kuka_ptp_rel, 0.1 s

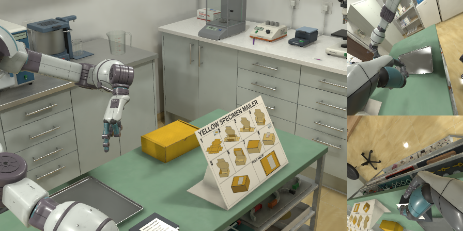R joints 82 48 -80 29 142 -85 72, 810 -514 960, 23 97 0, 0 0 -100, 13, tips 22 34 152, 23 81 154, 8 54 92. L joints 68 39 -54 115 84 -76 -36, 566 18 1036, 10 -1 -99, 14 99 0, 0, tips 44 -96 117, 40 -136 150, 7 -50 80. Torso joints 529. Base. Camera 886 -1625 1905, -5 90 -42, 100 5 -2

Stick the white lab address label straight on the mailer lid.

R: PTP_REL {A1 -0.10, A2 0.12, A3 0.05, A4 0.26, A5 0.00, A6 0.14, A7 0.03}
R: GRIP(15.8)
R: SET_thumb({thumb_x 0.0, thumb_y -2.1, thumb_z 1.0})
R: SET_index({index_x 0.2, index_y 3.0, index_z 0.8})
